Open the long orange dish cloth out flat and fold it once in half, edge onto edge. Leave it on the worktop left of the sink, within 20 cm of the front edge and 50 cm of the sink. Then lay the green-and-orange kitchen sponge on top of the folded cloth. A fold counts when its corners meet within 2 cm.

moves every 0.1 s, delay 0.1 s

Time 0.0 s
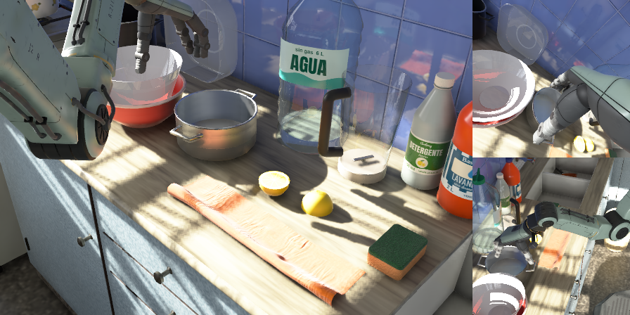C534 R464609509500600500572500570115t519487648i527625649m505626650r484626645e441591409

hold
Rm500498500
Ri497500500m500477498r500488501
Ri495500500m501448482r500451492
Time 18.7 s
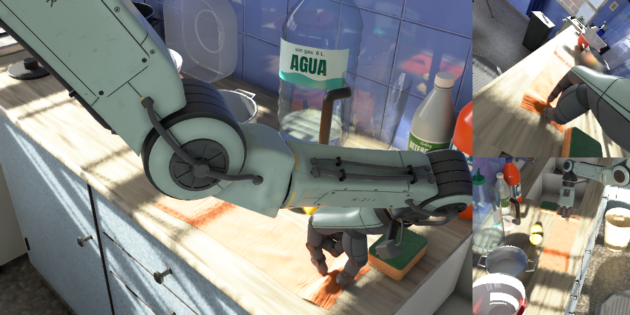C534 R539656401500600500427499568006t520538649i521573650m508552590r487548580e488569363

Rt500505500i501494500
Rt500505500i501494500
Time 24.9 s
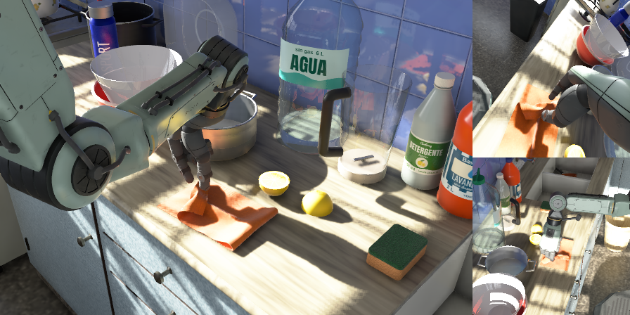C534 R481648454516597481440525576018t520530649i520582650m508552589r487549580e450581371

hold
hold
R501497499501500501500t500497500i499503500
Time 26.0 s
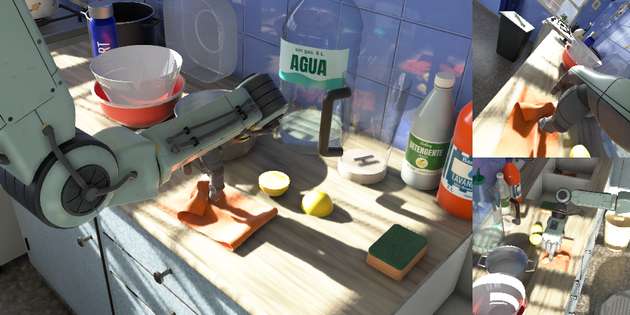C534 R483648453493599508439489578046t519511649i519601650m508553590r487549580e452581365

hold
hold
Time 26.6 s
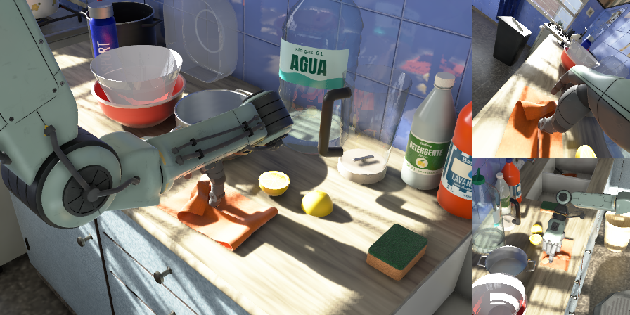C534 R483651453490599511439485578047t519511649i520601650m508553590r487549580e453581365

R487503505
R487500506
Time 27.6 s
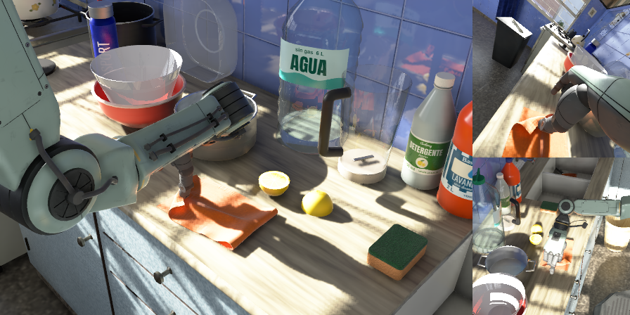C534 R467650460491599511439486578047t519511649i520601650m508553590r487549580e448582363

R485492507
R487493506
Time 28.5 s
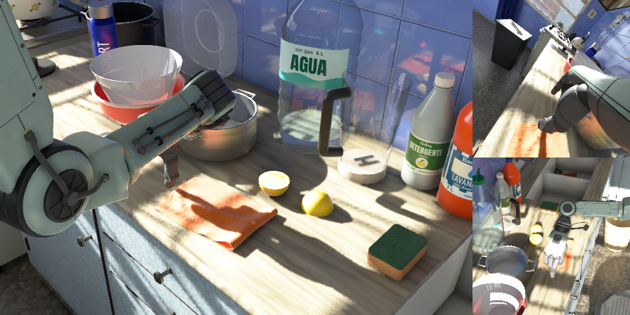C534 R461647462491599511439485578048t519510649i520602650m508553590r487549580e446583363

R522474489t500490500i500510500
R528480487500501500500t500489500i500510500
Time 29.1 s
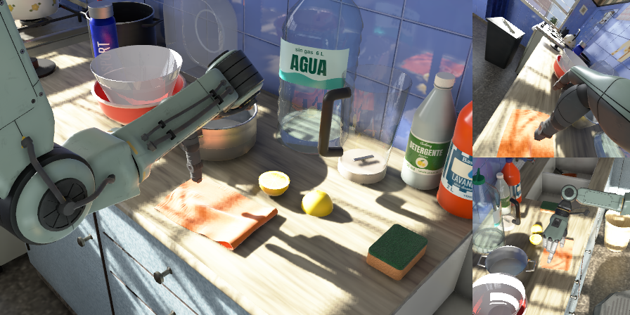C534 R474636457492599512447486584076t519491649i519621650m508553590r487549580e446583360

R541500481498518500500
R543501481498518500500
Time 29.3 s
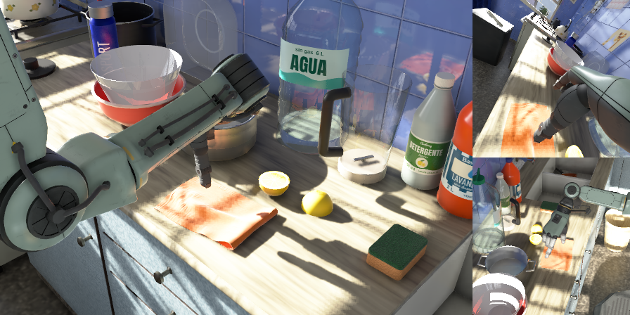C534 R481636453493599511459487590079t519489648i519622649m508553590r487549580e445583358

R543500481497518499500
R542500481497518499500
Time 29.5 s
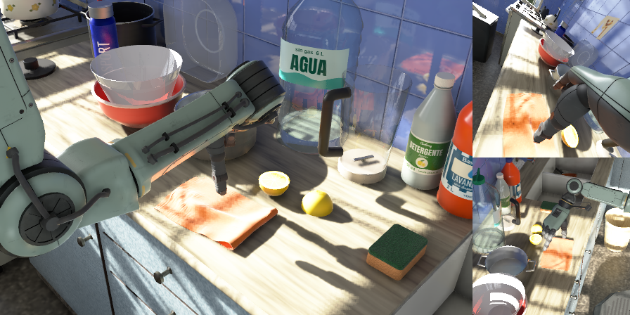C534 R491636449494599511472488595079t519489648i519622649m508553590r487549580e445583356

R542500481497518499500
R543500481497518499500
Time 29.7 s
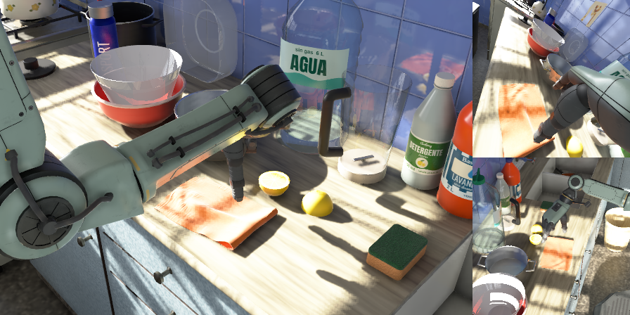C534 R500636445495599510485490598079t519489648i519622649m508553590r487549580e446583356

R543500481498518499500
R543500481498518499500
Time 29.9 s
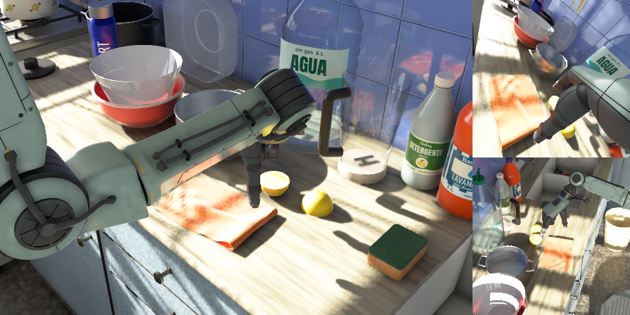C534 R509636440497600508499492600079t519489648i519622649m508553590r487549580e447583356

R543500481497518500500
R543500482497519500500
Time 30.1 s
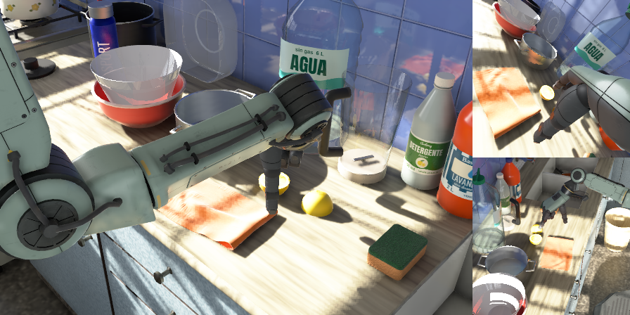C534 R519636436498600508512493599079t519489648i519622649m508553590r487549580e449583356

R542500482497519499500
R542500481497518499500
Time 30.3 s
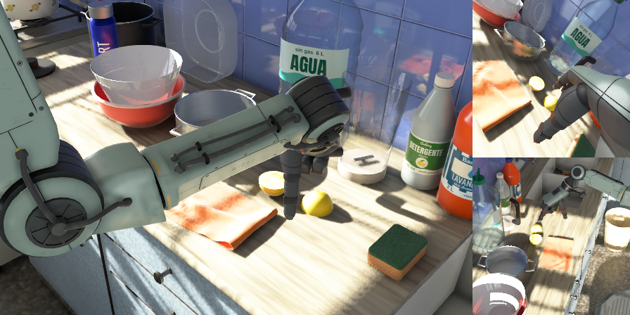C534 R528636432498600506526495596079t519489648i519622649m508553590r487549580e451583357

R543500481498518499500
R543500482498518499500
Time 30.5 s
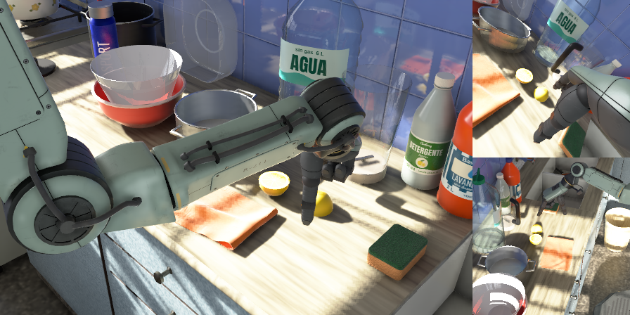C534 R537636427498600504539497592079t519489648i519622649m508553590r487549580e454582357

R541500482497518499500
R538500483497517499500
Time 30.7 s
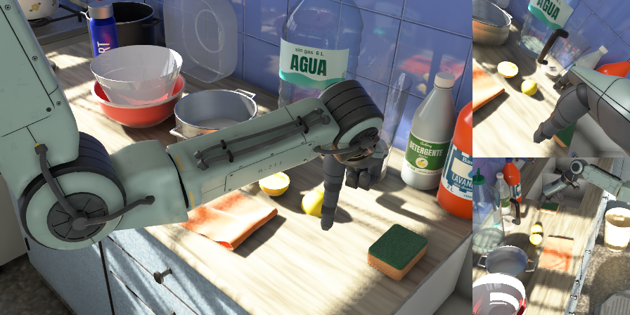C534 R547636423499600503552498586079t519489648i519622649m508553590r487549580e458581358

R535503485498514499500
R532508487499510499500
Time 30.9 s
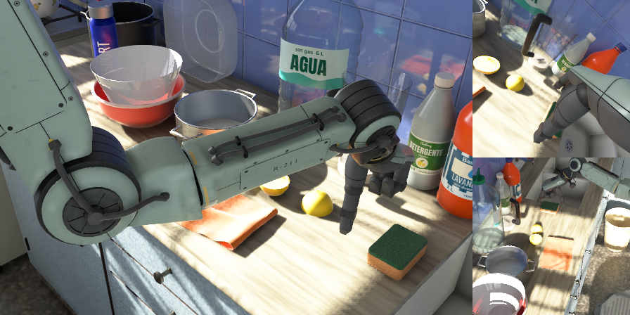C534 R556636419499600501563499578079t519489648i519622649m508553590r487549580e461580359

R527512489499505499500
R520514491
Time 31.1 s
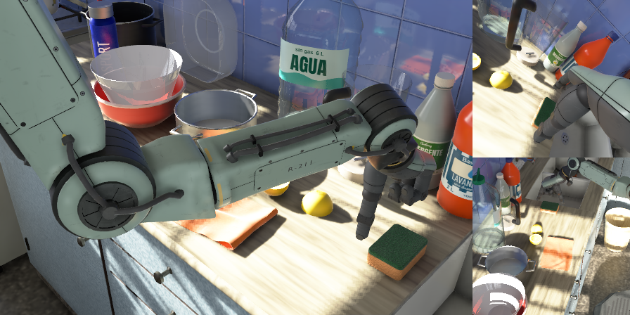C534 R563638416499600501569500573079t519489648i519622649m508553590r487549580e466579360

R510510495
R503503499
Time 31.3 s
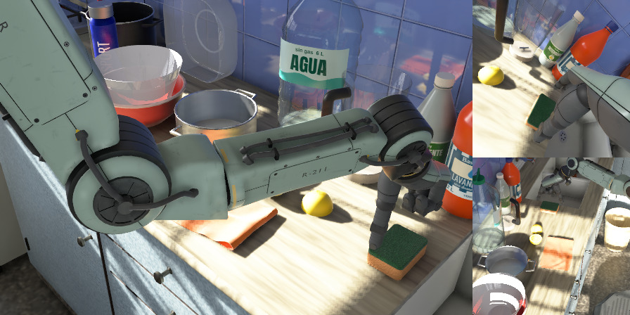C534 R567641414499600500570500572079t519489648i519622649m508553590r487549580e469578360

hold
hold
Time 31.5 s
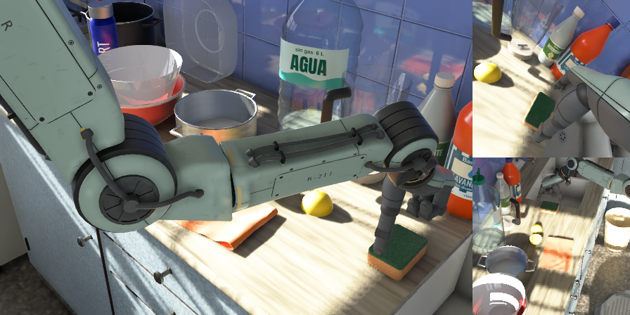C534 R568642414500600500570500572079t519489648i519622649m508553590r487549580e470578360

R501509498500499500500
R503518497
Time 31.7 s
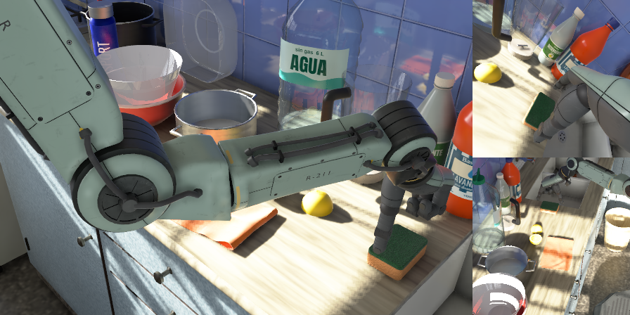C534 R568641414500600500569500572079t519489648i519622649m508553590r487549580e470578360

R503521497500499500500
R502520499
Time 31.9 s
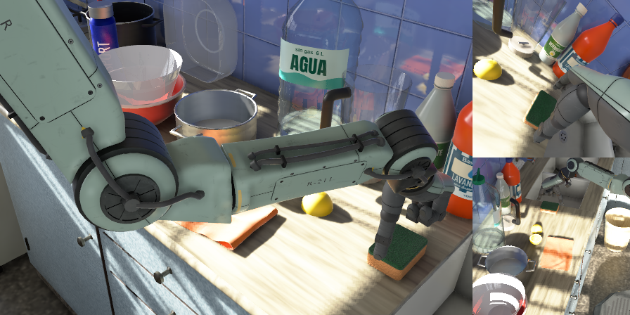C534 R569645413500600500569500573079t519489648i519622649m508553590r487549580e471577360

R500517500
R499514500
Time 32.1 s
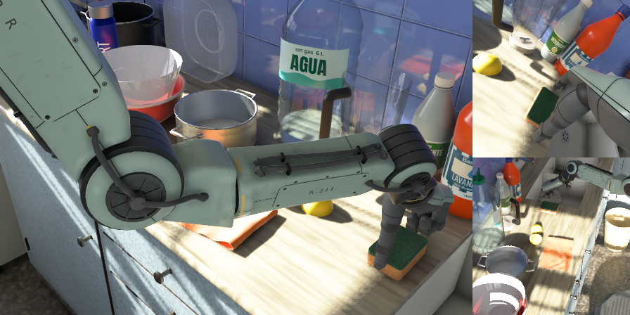C534 R569650413500600500568500573079t519489648i519622649m508553590r487549580e472577360

R499509500
hold
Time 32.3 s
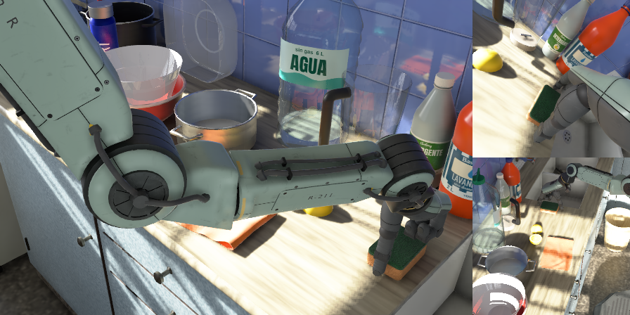C534 R569653413500600500568500573079t519489648i519622649m508553590r487549580e473577361

hold
Rt500504501i500498501
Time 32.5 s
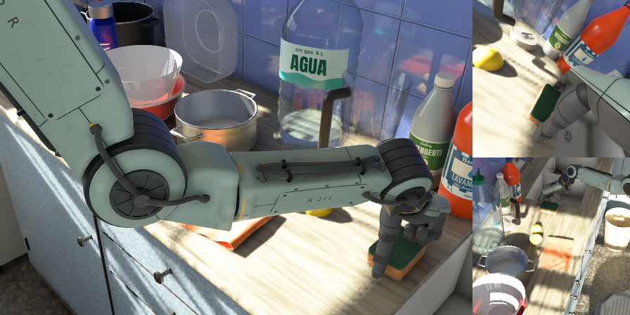C534 R569654413500600500568500573079t519489648i519622649m508553590r487549580e473577361

Rt500507501i500495501
Rt500510500i500492500
Rt500510500i500491500
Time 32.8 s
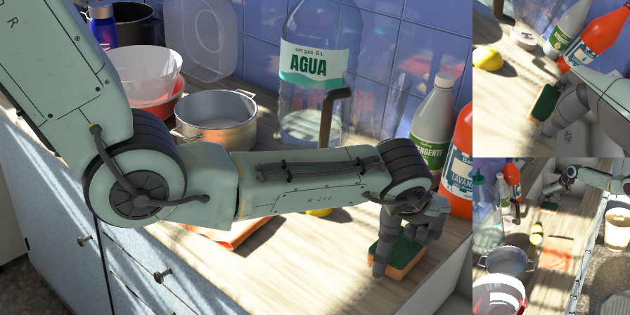C534 R569654413500600500568500573074t520493649i520619650m508553590r487549580e473577361

Rt500510500i500490500
Rt500503500i500497500m500500499r500500499
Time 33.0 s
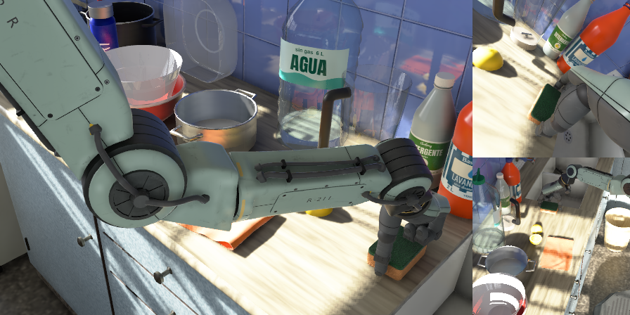C534 R569654413500600500568500573063t520500649i520612650m508553590r487549580e473577361

Rt500507501i500493501m500500496r500500496
hold
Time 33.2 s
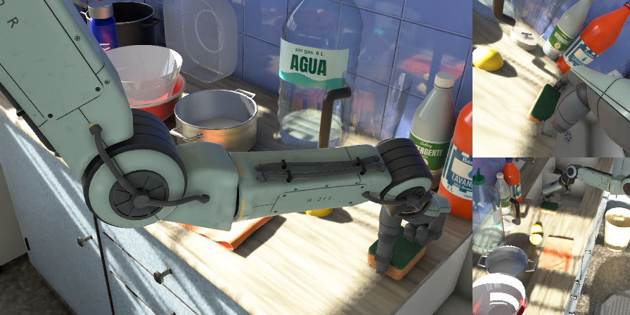C534 R569654413500600500568500573060t520502649i519610650m508553589r487549579e473577361

Rt500506500m500500496r500500496
Rm500500496r500500497
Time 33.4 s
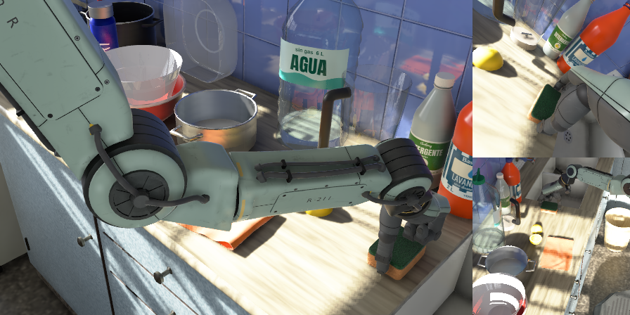C534 R569654413500600500568500573056t520505649i519607651m508553586r487549576e473577361

Rm500500496r500500497
Rt500504500i500496500m500500496r500500497
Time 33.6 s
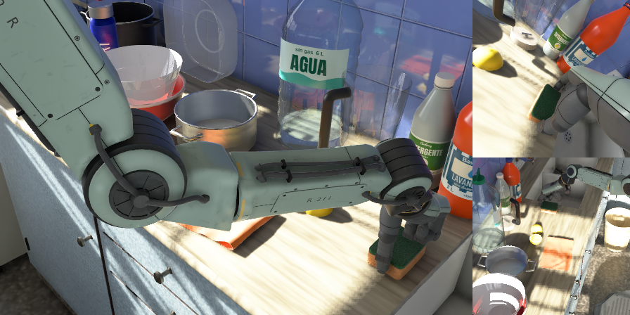C534 R569654413500600500568500573055t520506649i519607651m508553583r487549574e473577361

Ri500495500m500500496r500501497
R500498500t500504500r500501497
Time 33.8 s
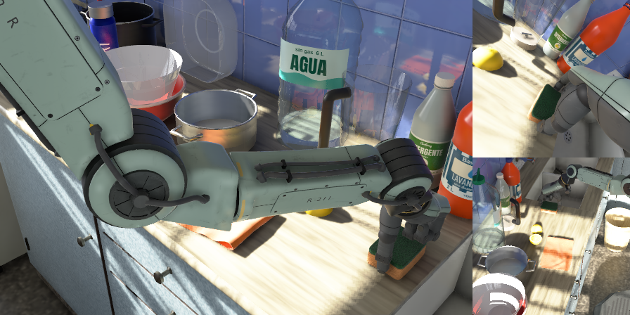C534 R569654413500600500568500573054t520506649i519606651m508553581r487549572e473577361

R500485500t500505500i501495500m500501498r500501498
R498472501r500501498
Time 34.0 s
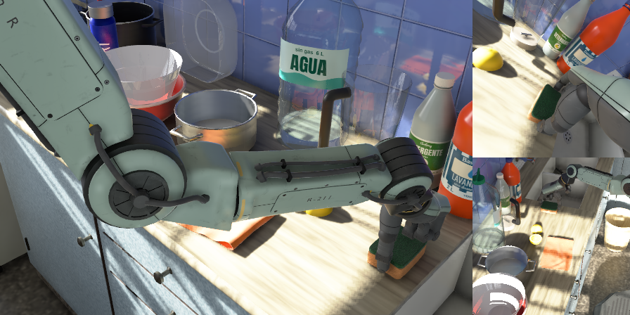C534 R569653413500600500568500573054t520506649i519605651m508553579r487550570e473577361

R487466505t500506500i500495500
R473468511i500495500
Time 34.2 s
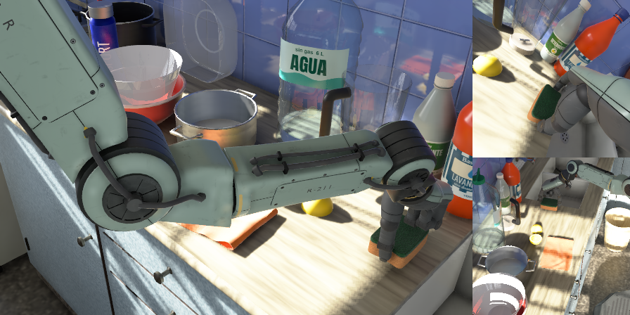C534 R568646413500600500569500573053t520507649i520605650m508554578r487550569e471577360

R460481516
R453494519500499501500t500504500i500497500m500500501r500500502
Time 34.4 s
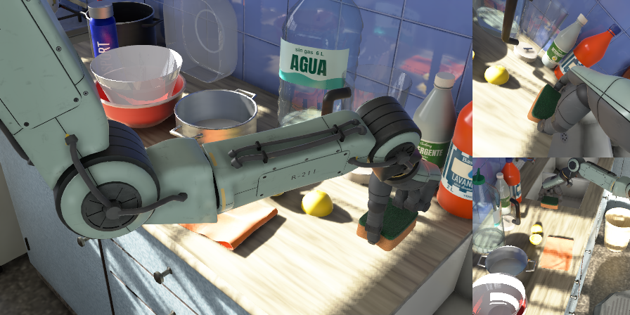C534 R561639416501600500569499573052t519508649i519604650m508554578r487551569e465579359

R451501520t500503500m500499503r500499503
R451501520t500502500i500498500m500499504r500499504
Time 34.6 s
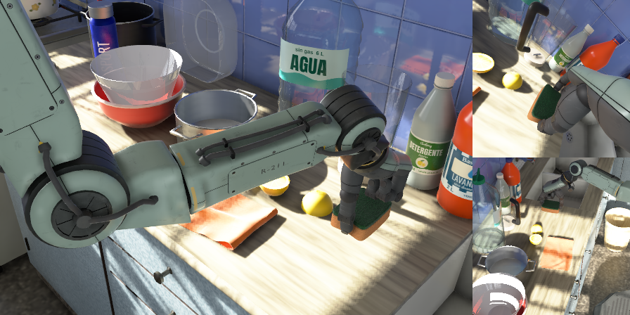C534 R550639420500600500568500573052t519508649i519604650m508554579r487550570e458581358

R451501519500499500500t500501500i500498500m500499504r500499503
R451500519i500499500m500500504r500499503
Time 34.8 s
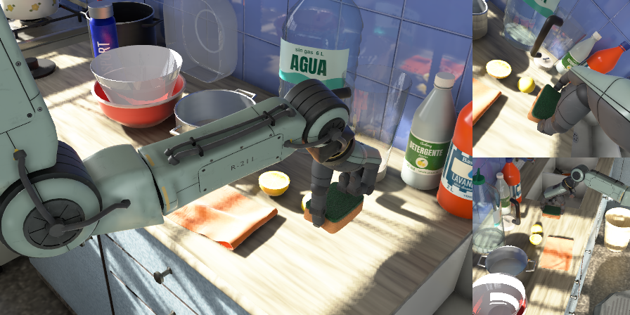C534 R540639425500600500568500573052t519507649i519605650m508553581r487550573e450583356

R450500520m500500503r500500503
R451500520t500502500m500500503r500500503
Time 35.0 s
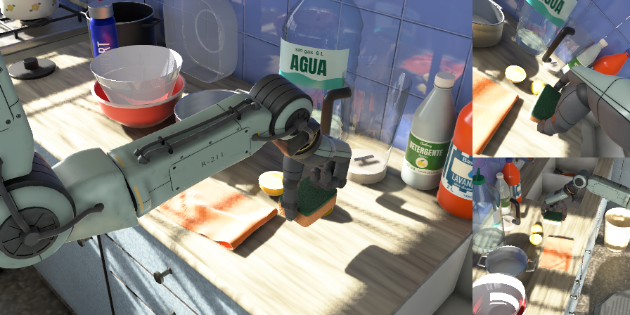C534 R529639429501600500568500574054t519506649i519606650m508552584r487549574e444584353

R451501520
R452501519m500500502
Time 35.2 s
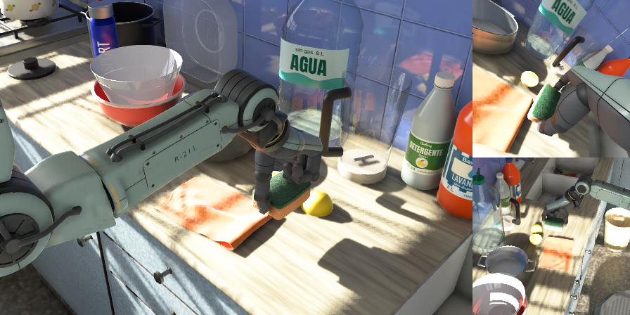C534 R518639433501600500568500574054t519506649i519606650m508552586r487549576e439584350

R452500519500499501500
R454500519t500503500
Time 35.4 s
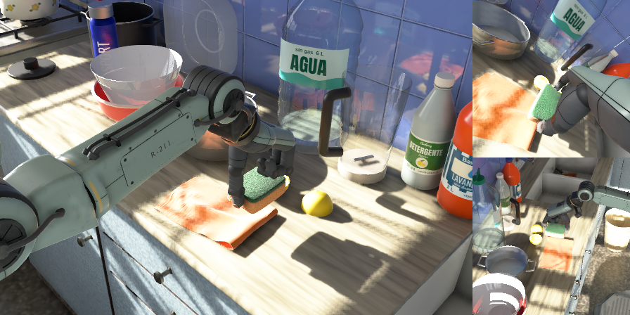C534 R507639437501600500567500574055t519506648i519606650m508552587r487549577e435584347

R461502516
R471504512501499501500i500497500m500500499
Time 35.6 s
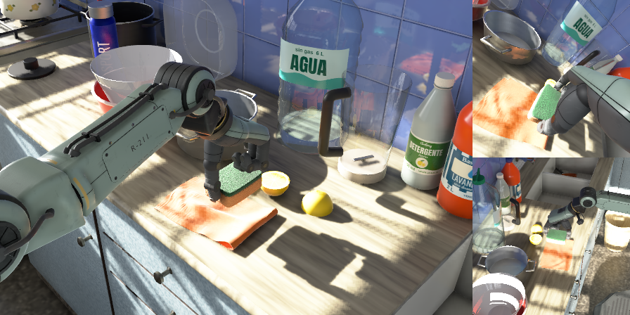C534 R497639441501600499567500574055t519506648i519606650m508552587r487549577e434584344

R479509508
R484515506
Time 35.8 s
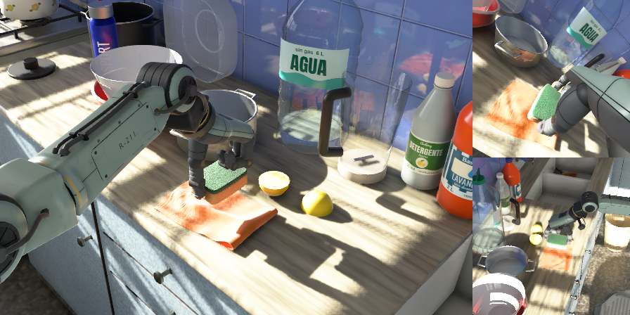C534 R491640444501600500567500575055t519505648i519606650m508552587r487549577e434584343

R490520504
R495523502
